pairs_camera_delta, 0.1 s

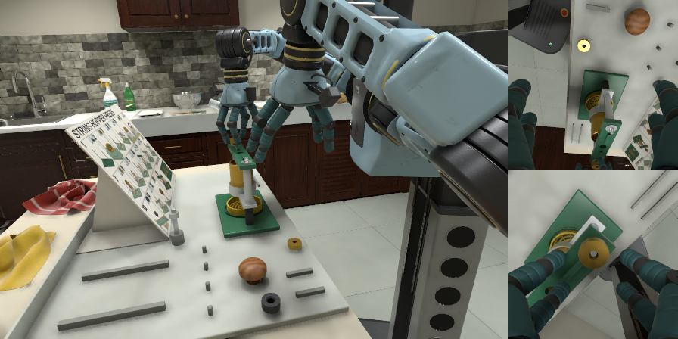R -37 -87 764, 5 94 33, 58 -30 75, 49, tips 18 -32 131, 19 33 131, -19 32 131, -19 -32 131. L 64 -42 509, -6 84 54, -93 15 -33, 112, tips 18 66 131, 19 -66 131, -19 -67 131, -19 66 131. Base. Camera 377, -4 -94 -34

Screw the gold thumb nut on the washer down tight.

R: position x=+3 y=-2 z=+8 rotation rx=-1.0 ry=-23.5 rz=-8.5 grip=-1 thumb thumb_x=+0 thumb_y=+0 thumb_z=+0 index index_x=+0 index_y=+0 index_z=+0 middle middle_x=+0 middle_y=+0 middle_z=+0 ring ring_x=+0 ring_y=+0 ring_z=+0 | L: position x=+0 y=+0 z=+0 thumb thumb_x=+0 thumb_y=+0 thumb_z=+0 index index_x=+0 index_y=+0 index_z=+0 middle middle_x=+0 middle_y=+0 middle_z=+0 ring ring_x=+0 ring_y=+0 ring_z=+0 | base forward=+0 left=+0 turn_left=+0.0
